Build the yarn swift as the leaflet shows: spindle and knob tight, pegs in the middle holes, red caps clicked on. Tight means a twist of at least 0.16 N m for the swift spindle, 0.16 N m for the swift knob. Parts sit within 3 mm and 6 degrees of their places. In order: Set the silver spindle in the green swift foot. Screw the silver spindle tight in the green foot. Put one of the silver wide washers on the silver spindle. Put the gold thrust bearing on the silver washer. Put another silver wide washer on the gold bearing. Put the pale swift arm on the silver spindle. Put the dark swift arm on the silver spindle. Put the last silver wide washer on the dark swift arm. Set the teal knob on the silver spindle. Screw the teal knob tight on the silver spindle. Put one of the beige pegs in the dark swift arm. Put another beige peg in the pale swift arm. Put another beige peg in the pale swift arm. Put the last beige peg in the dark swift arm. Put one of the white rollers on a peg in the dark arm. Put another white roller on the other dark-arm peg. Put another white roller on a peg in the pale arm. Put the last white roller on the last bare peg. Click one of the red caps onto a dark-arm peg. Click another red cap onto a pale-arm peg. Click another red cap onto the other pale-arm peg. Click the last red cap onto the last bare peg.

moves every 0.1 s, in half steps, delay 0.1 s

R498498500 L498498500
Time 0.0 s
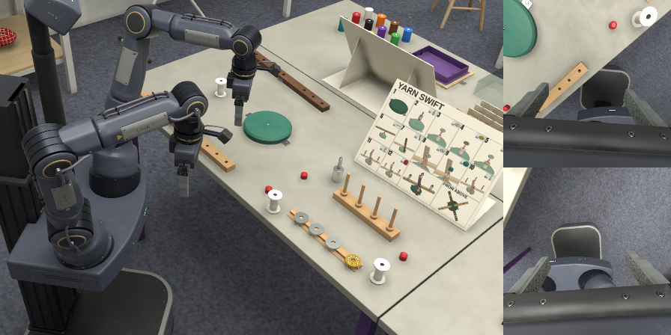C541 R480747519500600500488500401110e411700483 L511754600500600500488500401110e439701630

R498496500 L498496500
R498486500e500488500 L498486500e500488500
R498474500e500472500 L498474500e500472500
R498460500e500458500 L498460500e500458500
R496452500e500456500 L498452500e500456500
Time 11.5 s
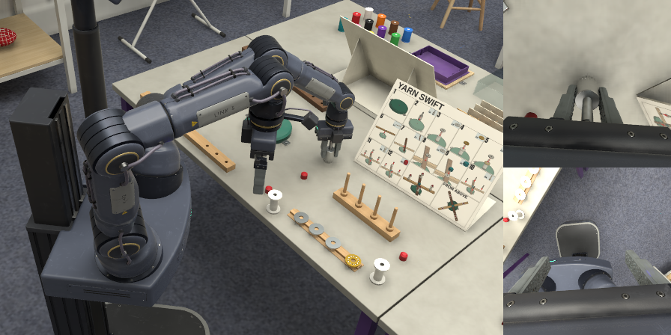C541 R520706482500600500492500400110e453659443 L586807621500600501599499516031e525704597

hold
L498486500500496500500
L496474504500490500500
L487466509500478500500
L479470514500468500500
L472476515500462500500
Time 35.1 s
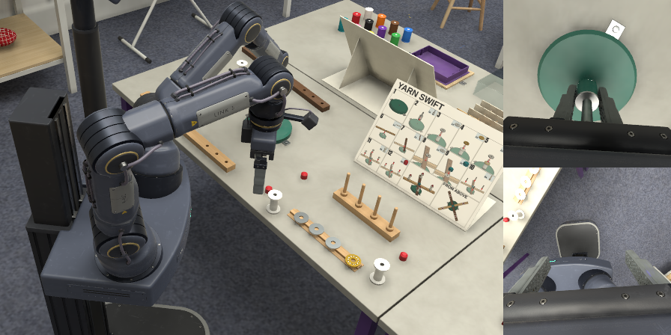C541 R520706482500600500492500400110e453658443 L536801659500600500563500578031e504687612

L498500496500618500500
L498500496500614500500
L499500494500616500500
L499500494500616500500
L496500496500616500500
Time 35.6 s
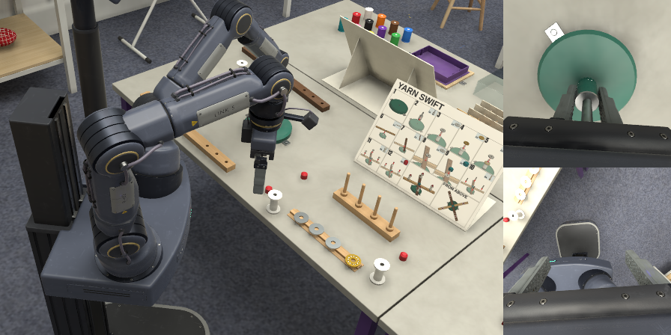C541 R521706482500600500492500400110e453658443 L536801659500600501599500486031e498687618

L496500496500616500500
L496500496500616500500
L496500496500616500500
L496500496500614500500
L496500496500616500500
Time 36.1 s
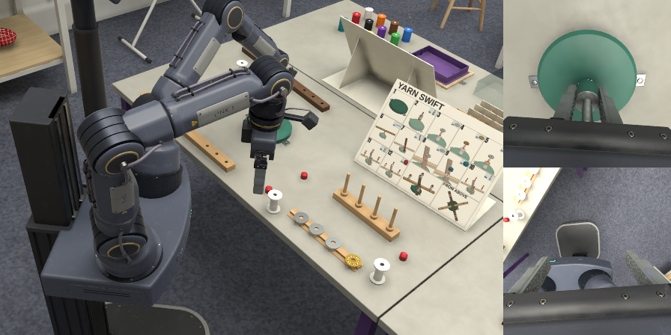C541 R520706482500600500492500400110e453658443 L536801659501600500548500412031e493687623

L496500496500614500500
L496498498500614500500
L496498498500618500500
L494500497500614500500
L496500498500614500500e476512522
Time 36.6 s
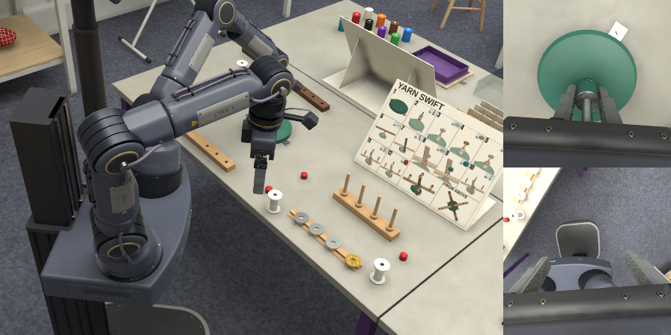C541 R521706482500600500492500400110e453659443 L536801659501600500450500414031e488688628

L496500498500616500500
L496500498500618500500
L498500498502616500500
L498500500502616500500
L498500500500614500500
